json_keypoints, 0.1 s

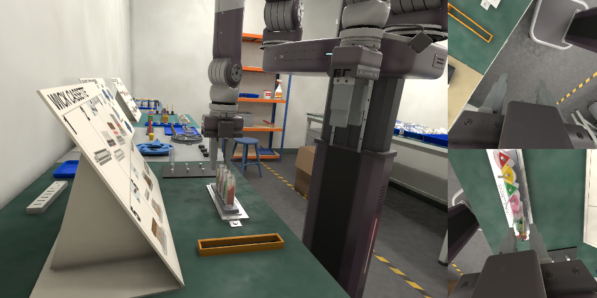R 365 -64 83, 0 0 -100, 92 -38 0, 25. L 268 192 232, 0 0 -100, -100 -8 0, 50. Base. Camera 746 456 284, -58 -78 -24, -81 59 6
{"right": {"points": [364.8, -63.9, 202.9, 344.1, -55.3, 82.9, 385.4, -72.4, 82.8]}, "left": {"points": [267.4, 191.9, 352.0, 232.5, 189.1, 231.9, 302.5, 194.9, 232.0]}, "base": [0.0, 0.0, 0.000]}

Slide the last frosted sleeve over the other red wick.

{"right": {"points": [364.2, -63.0, 204.7, 343.3, -54.6, 84.7, 385.2, -72.0, 84.8]}, "left": {"points": [267.1, 192.0, 352.0, 232.2, 189.2, 231.9, 302.2, 195.0, 232.0]}}
